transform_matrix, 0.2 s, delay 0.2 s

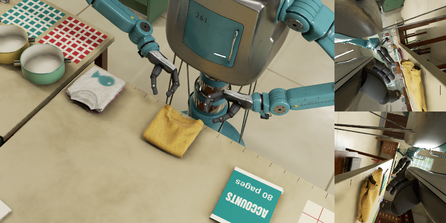R 296 -66 866, 78 38 -50, -38 92 11, 29, tips 15 25 124, 21 69 125, 4 69 125. L 280 119 867, 82 -37 -44, 28 93 -25, 30, tips 15 -24 124, 21 -69 125, 4 -69 125. Base. Camera 1328 477 2166, -57 -29 -77, -54 84 9
right matrix: -0.499 -0.381 0.779 0.296 -0.107 0.918 0.381 -0.066 -0.860 0.107 -0.499 0.866; gripper: 0.029; thumb: 0.015 0.025 0.124; index: 0.021 0.069 0.125; middle: 0.004 0.069 0.125
left matrix: -0.499 0.279 0.821 0.280 -0.086 0.926 -0.367 0.119 -0.862 -0.254 -0.438 0.867; gripper: 0.030; thumb: 0.015 -0.024 0.124; index: 0.021 -0.069 0.125; middle: 0.004 -0.069 0.125
base: 0.000 0.000 0.000

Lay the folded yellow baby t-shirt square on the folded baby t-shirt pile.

right matrix: -0.637 -0.341 0.691 0.300 -0.114 0.929 0.353 -0.063 -0.762 0.146 -0.631 0.864; gripper: 0.031; thumb: 0.015 0.024 0.124; middle: 0.004 0.070 0.125
left matrix: -0.640 0.213 0.738 0.285 -0.083 0.936 -0.342 0.116 -0.764 -0.280 -0.582 0.866; gripper: 0.040; thumb: 0.015 -0.020 0.124; index: 0.021 -0.074 0.125; middle: 0.004 -0.074 0.125
